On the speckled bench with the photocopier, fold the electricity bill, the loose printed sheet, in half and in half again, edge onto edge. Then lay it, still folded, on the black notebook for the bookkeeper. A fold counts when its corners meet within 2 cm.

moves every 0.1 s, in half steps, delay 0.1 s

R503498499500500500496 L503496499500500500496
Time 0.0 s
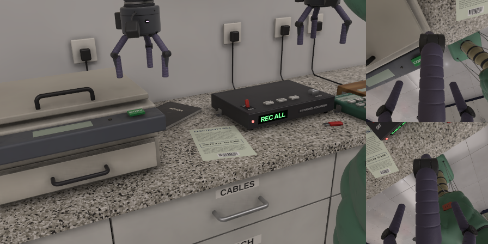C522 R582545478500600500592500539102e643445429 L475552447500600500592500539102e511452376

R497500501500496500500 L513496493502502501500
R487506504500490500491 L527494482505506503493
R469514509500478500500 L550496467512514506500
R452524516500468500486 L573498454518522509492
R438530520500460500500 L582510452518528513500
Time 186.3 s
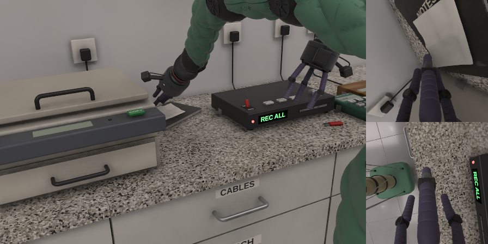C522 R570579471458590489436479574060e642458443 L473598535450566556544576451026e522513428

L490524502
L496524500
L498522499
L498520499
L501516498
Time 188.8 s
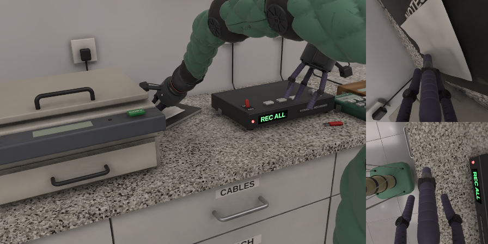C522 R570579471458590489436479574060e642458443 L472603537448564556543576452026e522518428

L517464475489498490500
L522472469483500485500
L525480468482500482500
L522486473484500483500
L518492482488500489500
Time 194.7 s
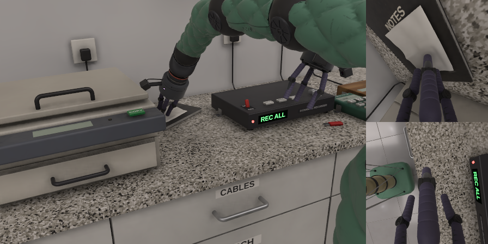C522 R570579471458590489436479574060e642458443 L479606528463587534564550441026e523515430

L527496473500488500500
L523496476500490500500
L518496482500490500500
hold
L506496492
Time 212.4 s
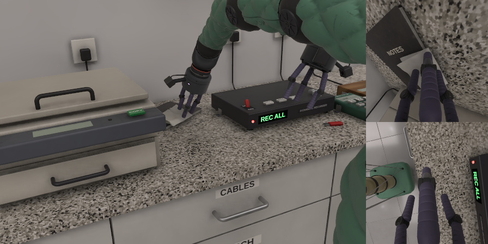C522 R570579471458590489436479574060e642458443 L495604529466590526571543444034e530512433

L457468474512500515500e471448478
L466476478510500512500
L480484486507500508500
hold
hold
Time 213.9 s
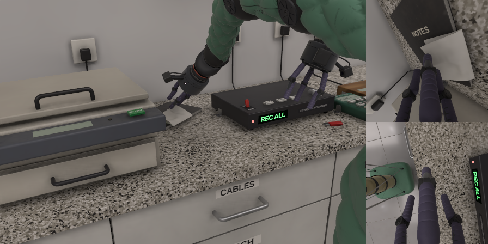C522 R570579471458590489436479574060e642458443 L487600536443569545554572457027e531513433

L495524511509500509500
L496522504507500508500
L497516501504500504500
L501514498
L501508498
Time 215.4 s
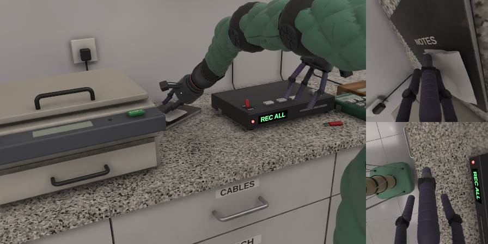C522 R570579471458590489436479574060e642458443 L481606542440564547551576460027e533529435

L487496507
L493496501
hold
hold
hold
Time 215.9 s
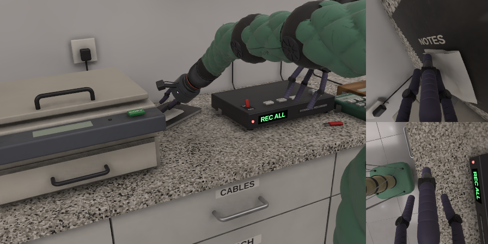C522 R570579471458590489436479574060e642458443 L479606544440564547550577460027e534533435

hold
hold
hold
L502496492
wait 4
L501500494
L501504494
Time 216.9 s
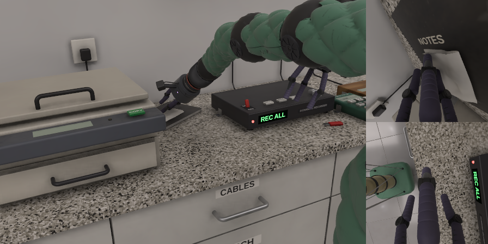C522 R570579471458590489436479574060e642458443 L479606544440564547550577460027e534532435

L501506494
L501508494
hold
hold
hold
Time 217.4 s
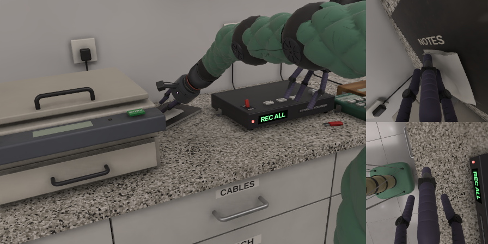C522 R570579471458590489436479574060e642458443 L479606544440564548550577461027e534534435

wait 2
L502504492
L502500492
L502492492
L503484490
L504470488499500497500
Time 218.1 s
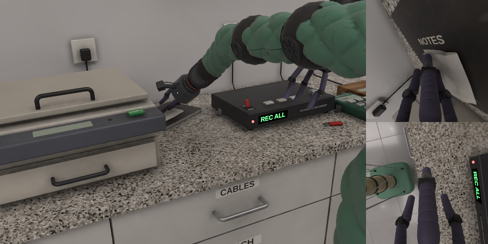C522 R570579471458590489436479574060e642458443 L479606544440564547550577460027e534532435

L505458485497500496508
L506450474495500493500
L510450462490500488524
L516454441485500481500
L523462424480500474531
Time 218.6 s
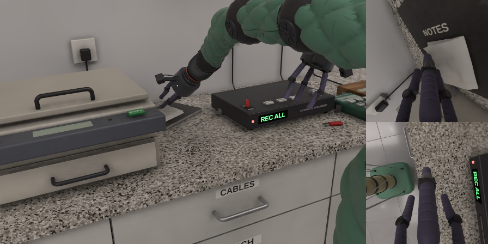C522 R570579471458590489436479574060e642458443 L480599540443568545553573458034e530517434

L524470422480500474500
L520478434482500478500
L513486457
hold
L503498490497500496500
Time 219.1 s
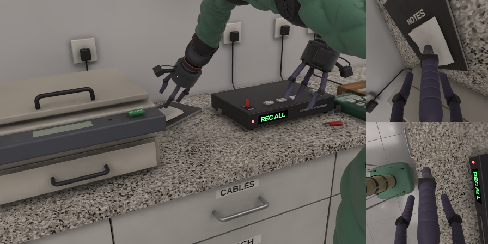C522 R570579471458590489436479574060e642458443 L484594528453580537563560450060e525502429

hold
hold
L502496496
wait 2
L501496498
L500496500
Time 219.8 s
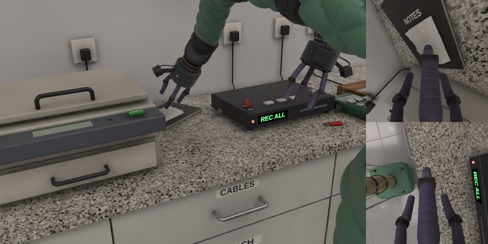C522 R570579471458590489436479574060e642458443 L484594527454581537563559450060e525502429

hold
L501496498
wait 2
L513486491499500497505
L526472484497500496515
L548452472496500494500
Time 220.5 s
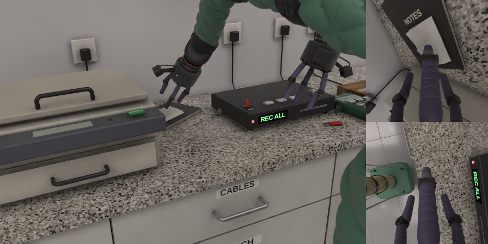C522 R570579471458590489436479574060e642458443 L485594527454581536564558450060e525500429

L565438464493500492523
L581430456492500489500
L591430449490500488507
L595436445488500487500
L595442445488500487504
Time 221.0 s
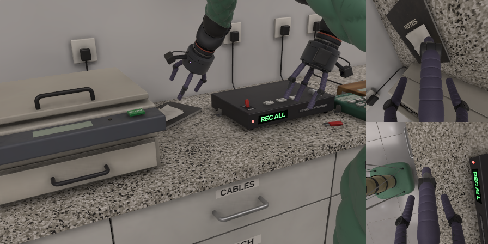C522 R570579471458590489436479574060e642458443 L499582520459585533567552447092e529483423

L583454450488500487500
L564464463492500489500
L538478474
hold
L505494494
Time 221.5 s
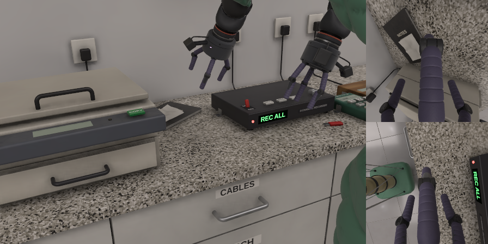C522 R570579471458590489436479574060e642458443 L512574512465589528570545445095e533474419

hold
hold
hold
hold
hold
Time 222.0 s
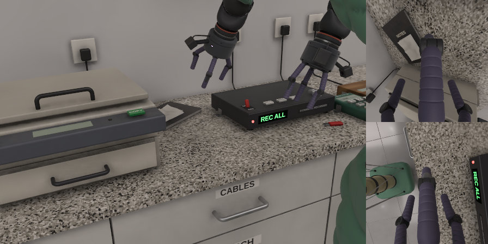C522 R570579471458590489436479574060e642458443 L513574512466590528570544444095e533474419

hold
hold
hold
hold
hold
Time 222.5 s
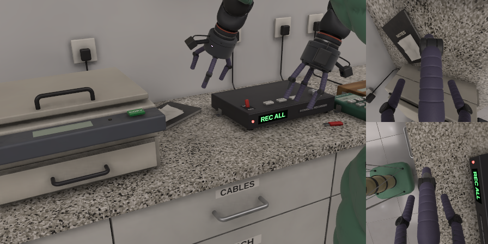C522 R570579471458590489436479574060e642458443 L513574512466590528570544444095e533474419

done
